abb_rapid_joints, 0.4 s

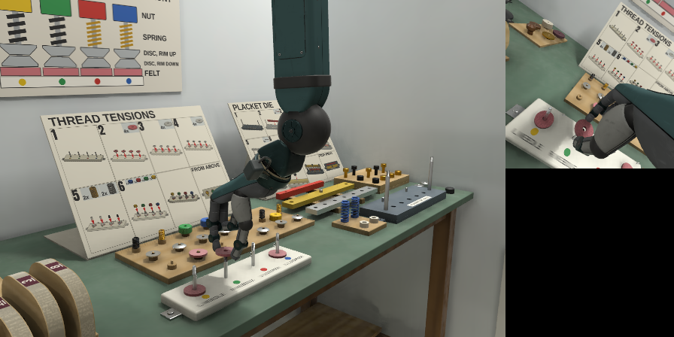R joints -14 79 104 -43 15, 522 139 69, 1 16 -99, 100 4 2, 18, tips 15 24 124, 15 69 125, 6 44 67. Torso joints 914. Camera -17 574 341, 72 -66 -20, -68 -74 0
MoveAbsJ [-14.0,78.9,104.5,-42.5,14.8], vmax, fine, tool0;
g_MoveTo 17.6;
Set_thumb [15.2,23.7,124.0];
Set_index [15.2,68.9,125.2];
Set_middle [6.2,43.8,66.8];
Set_torso [913.7];

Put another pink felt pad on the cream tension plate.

MoveAbsJ [-14.0,78.7,104.7,-42.5,14.9], vmax, fine, tool0;
g_MoveTo 2.6;
Set_thumb [15.3,28.7,123.2];
Set_index [15.6,64.4,124.4];
Set_middle [6.1,43.8,66.7];
Set_torso [905.5];
